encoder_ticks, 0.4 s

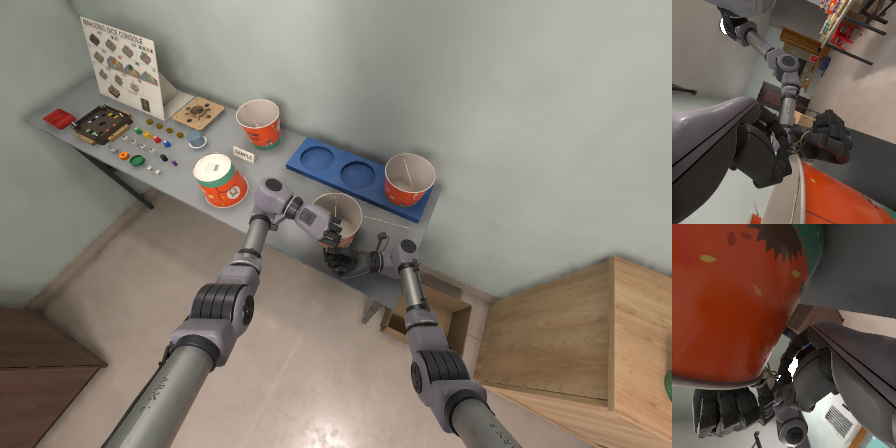R joints 21 -3 58 96 -90 81, 493 27 933, 2 69 72, -3 72 -69, 0, tips 14 41 108, 21 49 109, 5 45 65, -12 42 57, -28 40 52. L joints 45 -2 29 -116 108 34, 522 -6 944, 0 -70 -72, 73 50 -48, 0, tips 15 -41 108, 21 -49 109, 5 -44 67, -12 -41 59, -27 -39 53. Torso joints 502. Base. Head 0 62. Camera 224 0 1596, 47 0 -88, 0 -100 0
2288,2011,2706,3142,1020,2971,0,14,41,108,21,49,109,5,45,65,-12,42,57,-28,40,52,2560,2024,2375,732,3277,2438,0,15,-41,108,21,-49,109,5,-44,67,-12,-41,59,-27,-39,53,502,0,0,2048,2049,2754

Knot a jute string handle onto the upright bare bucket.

2298,2015,2690,3145,1020,2963,0,16,45,106,21,45,107,5,45,65,-11,41,58,-27,40,52,2560,2024,2375,732,3277,2438,0,16,-45,107,21,-44,106,5,-44,67,-11,-41,59,-27,-38,54,502,0,0,2048,2049,2754
